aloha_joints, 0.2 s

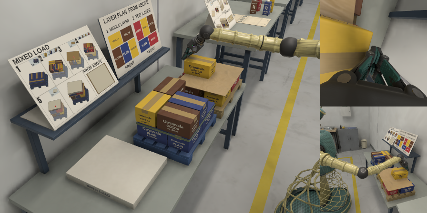R joints 71 17 120 55 49 64 -70, 1113 -90 248, 57 13 -81, 79 18 58, 0. Torso joints 608. Base. Camera 65 1311 1040, 55 -61 -56, -74 -67 0
[1.239, 0.290, 2.091, 0.955, 0.857, 1.121, -1.218, 0.00, 0.608, 0.000, 0.000, 0.000]

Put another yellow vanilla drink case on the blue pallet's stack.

[1.194, 0.365, 2.103, 1.120, 0.835, 1.174, -1.154, 0.00, 0.607, 0.000, 0.000, 0.000]
